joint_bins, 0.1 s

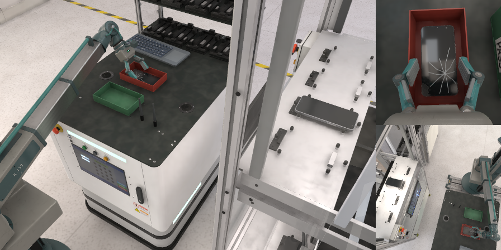R joints -99 102 220 210 -42 -105 -91, 60 861 31, 66 0 -75, 1 -100 0, 76. Torso joints 384. Base. Camera 916 -107 954, -37 60 -71, 85 52 -1

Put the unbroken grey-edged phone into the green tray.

128 130 129 129 128 127 127 204 128 128 128 128
